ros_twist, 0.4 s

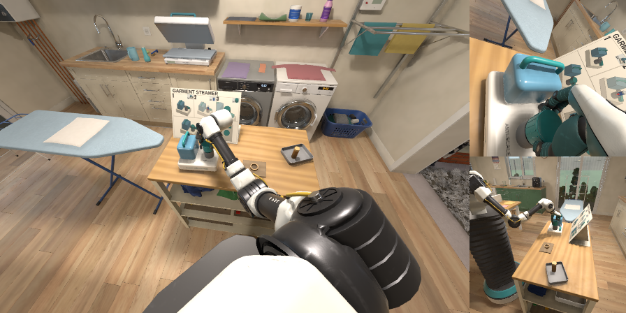R 581 -284 134, 0 0 -100, 99 17 0, 43, tips 15 18 124, 25 75 125, 6 76 125, -10 41 58, -21 40 53. Base. Head -38 49. Camera 53 -52 696, 52 -40 -76, -61 -79 0

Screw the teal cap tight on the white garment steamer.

twist: {linear: {x: 0.003, y: 0.000, z: -0.001}, angular: {x: 0.01, y: 0.00, z: -2.05}}
gripper: {position: 0.028}
thumb: {thumb_x: 0.000, thumb_y: 0.000, thumb_z: 0.000}
index: {index_x: 0.000, index_y: 0.000, index_z: 0.000}
middle: {middle_x: 0.000, middle_y: 0.000, middle_z: 0.000}
ring: {ring_x: 0.000, ring_y: 0.002, ring_z: -0.004}
little: {little_x: -0.001, little_y: 0.002, little_z: -0.003}
cmd_vel: {linear: {x: 0.000, y: 0.000}, angular: {z: 0.000}}
head: {pan: 0.00, tilt: 0.00}
